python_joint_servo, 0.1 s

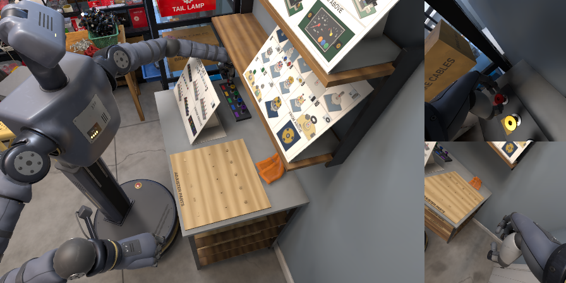R joints 37 77 -19 122 92 -74 -2, 441 -300 352, 0 0 -100, 76 65 0, 11, tips 17 28 107, 17 66 108, 6 43 74, -10 40 66, -21 39 60. L joints 28 68 -36 51 49 -77 103, 382 744 72, 8 -12 -99, 50 -86 14, 30, tips 15 -24 124, 24 -69 125, 6 -69 125, -10 -40 66, -22 -40 58. Torso joints 790. Base. Camera 661 -401 1082, -19 55 -81, 95 31 -1
right.servo_j([0.639, 1.347, -0.338, 2.134, 1.608, -1.284, -0.030])
right.gripper.move(0.011)
right.move_thumb(0.017, 0.028, 0.107)
right.move_index(0.017, 0.066, 0.108)
right.move_middle(0.006, 0.043, 0.074)
right.move_ring(-0.010, 0.040, 0.066)
right.move_little(-0.021, 0.039, 0.060)
left.servo_j([0.481, 1.179, -0.633, 0.888, 0.849, -1.337, 1.798])
left.gripper.move(0.030)
left.move_thumb(0.015, -0.024, 0.124)
left.move_index(0.024, -0.069, 0.125)
left.move_middle(0.006, -0.069, 0.125)
left.move_ring(-0.010, -0.040, 0.066)
left.move_little(-0.022, -0.040, 0.058)
torso.move(0.790)
base.move(0.000, 0.000, 0.000)

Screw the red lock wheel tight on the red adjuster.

right.servo_j([0.636, 1.350, -0.336, 2.135, 1.610, -1.281, -0.030])
right.gripper.move(0.012)
right.move_middle(0.006, 0.043, 0.073)
right.move_little(-0.021, 0.039, 0.059)
left.servo_j([0.642, 1.057, -0.627, 0.661, 0.769, -1.472, 1.949])
left.move_thumb(0.015, -0.025, 0.124)
left.move_little(-0.022, -0.040, 0.059)
